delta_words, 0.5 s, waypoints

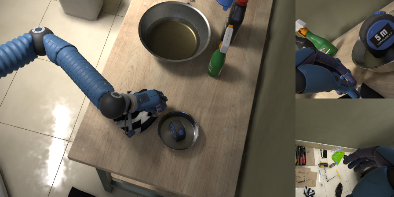R -549 1001 -226, 0 100 0, 47 0 -88, 116, tips 15 -27 139, 23 111 142, 6 111 142, -11 111 137. L 78 1207 497, 27 95 14, -86 31 -42, 8, tips 15 -30 144, 23 -53 143, 6 -53 142, -10 -54 137. Camera 2107, 4 91 41, 100 -4 0

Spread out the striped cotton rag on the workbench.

R right 0 L right 70 away 40 close 1t500500500i500499500m500500501r500500500
